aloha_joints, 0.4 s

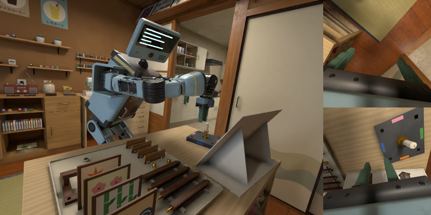R joints 118 22 -75 78 84 -102 77, 594 -120 158, 0 0 -100, 38 93 0, 35. L joints 118 88 -77 123 95 -98 36, 381 432 159, -1 0 -100, -1 100 0, 110. Torso joints 327. Base. Camera 659 -931 360, -35 92 -19, 92 37 9
[2.062, 1.542, -1.339, 2.152, 1.660, -1.708, 0.624, 1.00, 2.068, 0.381, -1.314, 1.358, 1.459, -1.785, 1.345, 0.32, 0.327, 0.000, 0.000, 0.000]

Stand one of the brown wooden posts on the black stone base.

[2.064, 1.542, -1.338, 2.152, 1.660, -1.711, 0.625, 1.00, 1.983, 0.658, -1.263, 1.549, 1.450, -1.784, 1.670, 0.32, 0.327, 0.000, 0.000, 0.000]
